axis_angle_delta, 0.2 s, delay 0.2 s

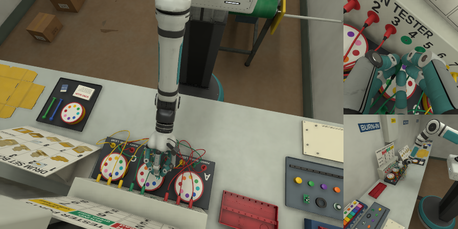R 767 20 162, 84 4 -54, -14 -95 -29, 17, tips 0 -16 147, 15 -5 146, 9 13 147, -9 14 147, -16 -6 147. Base. Camera 808 116 819, -37 -15 -92, -24 97 -6

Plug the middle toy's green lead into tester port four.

position: 4.0 -0.1 -2.5; rotation: 0.05 -0.24 -0.97 3.2; gripper: 1.3; index: 0.0 -0.1 0.0; middle: 0.0 0.0 0.0; ring: -0.3 -1.3 -0.4; little: 0.6 1.2 -0.6
base: 0.0 0.0 0.0
